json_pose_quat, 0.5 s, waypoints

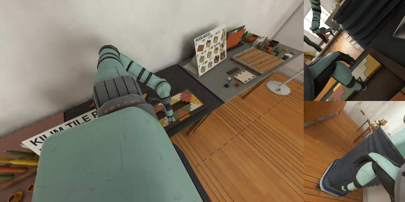R 253 -232 65, 0 0 -100, -98 22 0, 65, tips 13 1 105, 18 78 105, 3 78 105. L 219 289 56, -1 -1 -100, -3 100 -1, 66, tips 13 1 104, 18 -78 106, 3 -78 105. Base. Head 66 54. Camera 49 67 636, 19 54 -82, 91 -41 -5
{"right": {"position": [0.253, -0.232, 0.065], "rotation": [0.001, -0.625, 0.781, -0.002], "gripper": 0.065, "thumb": [0.013, 0.001, 0.105], "index": [0.018, 0.078, 0.105], "middle": [0.003, 0.078, 0.105]}, "left": {"position": [0.219, 0.289, 0.056], "rotation": [0.005, 0.017, -1.000, 0.004], "gripper": 0.066, "thumb": [0.013, 0.001, 0.104], "index": [0.018, -0.078, 0.106], "middle": [0.003, -0.078, 0.105]}, "base": [0.000, 0.000, 0.000], "head": [1.151, 0.944]}

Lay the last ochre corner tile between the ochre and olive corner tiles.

{"right": {"gripper": 0.064}, "left": {"position": [0.179, 0.410, 0.065], "rotation": [0.002, -0.271, -0.962, -0.004], "gripper": 0.065, "thumb": [0.013, 0.000, 0.104]}}
